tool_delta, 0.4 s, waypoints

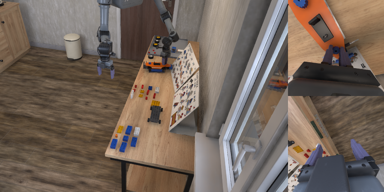R -229 901 1387, 0 100 0, -92 0 40, 94. L 243 1040 1844, 0 100 0, 66 0 75, 23. Base. Camera 1885, 3 61 79, 100 -5 0

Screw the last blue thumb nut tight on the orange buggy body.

R500500500 L499500500500500583490
